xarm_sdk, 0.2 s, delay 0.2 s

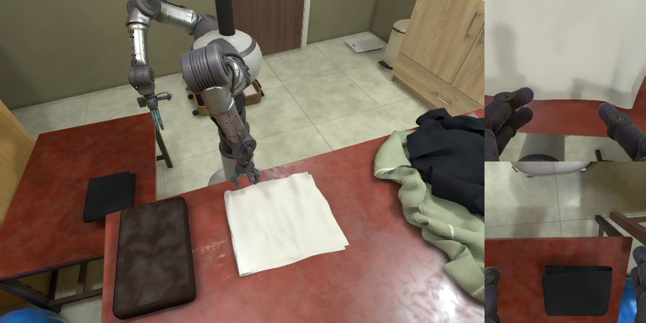R 273 40 861, 0 0 -100, 0 100 0, 83, tips 0 -50 96, 8 49 97, -8 49 97. L 53 368 795, -1 0 -100, 100 -2 -1, 43, tips 0 28 96, 8 -26 97, -8 -26 97. Camera 167 888 1472, -14 -66 -74, -95 29 -8
right.set_servo_cartesian([273.0, 39.6, 860.6, 180.0, 0.0, -179.9])
right.set_gripper_position(850)
right.move_thumb(0.0, -49.8, 96.1)
right.move_index(7.6, 49.0, 96.9)
right.move_middle(-7.6, 49.0, 96.9)
left.set_servo_cartesian([53.0, 367.5, 794.8, -179.7, 0.0, 89.1])
left.set_gripper_position(437)
left.move_thumb(0.0, 27.9, 96.3)
left.move_index(7.6, -26.0, 96.8)
left.move_middle(-7.6, -26.4, 96.9)

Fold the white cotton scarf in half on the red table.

right.set_servo_cartesian([272.9, 39.7, 860.5, 180.0, 0.1, -179.9])
left.set_servo_cartesian([58.4, 368.2, 795.2, -179.8, 0.1, 89.1])
left.set_gripper_position(400)
left.move_thumb(0.0, 25.6, 96.2)
left.move_index(7.6, -24.9, 96.8)
left.move_middle(-7.6, -25.1, 96.9)
